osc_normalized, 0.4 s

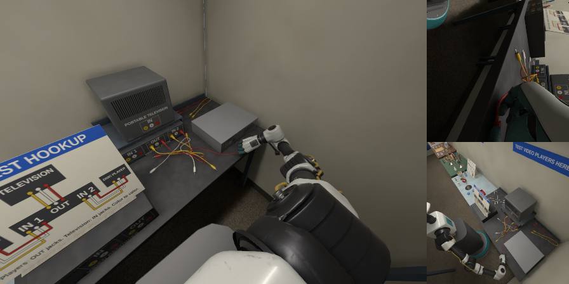R 403 -550 3, 61 -2 -79, 4 100 0, 9, tips 18 30 105, 18 64 107, 6 43 73, -10 40 65, -21 39 58. Base. Head -38 45. Camera 66 -57 670, 54 -43 -73, -62 -79 1

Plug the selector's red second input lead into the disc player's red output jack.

[-0.065, -0.003, 0.235, 0.000, 0.000, 0.000, 0.78, 0.000, 0.000, 0.000, 0.000, 0.000, 0.000, 0.000, 0.000, 0.000, 0.000, 0.000, 0.000, 0.000, 0.000, 0.000, 0.000, 0.000, 0.000, 0.000, 0.000]
